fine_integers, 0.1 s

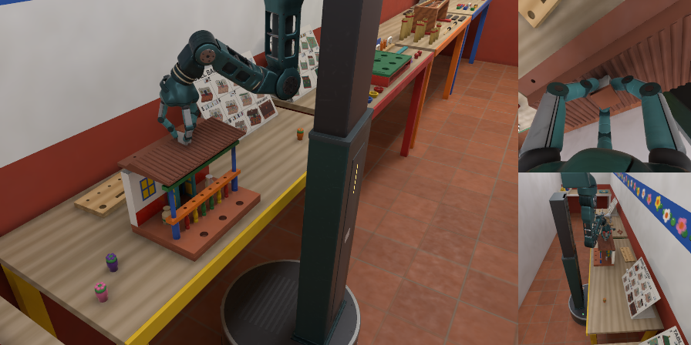R 252 218 264, 1 -1 -100, -91 -42 -1, 24, tips 0 -19 151, 17 10 150, -20 11 151. Base. Camera -396 1035 774, 39 -76 -53, -89 -46 0
25187,21792,26395,26477,-16870,223,2439,0,-1904,15092,1718,992,15036,-1958,1131,15058,0,0,0

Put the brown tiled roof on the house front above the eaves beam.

25224,21706,26288,26482,-16871,229,979,-100,289,13888,18,192,14136,442,-969,13358,-6,0,3
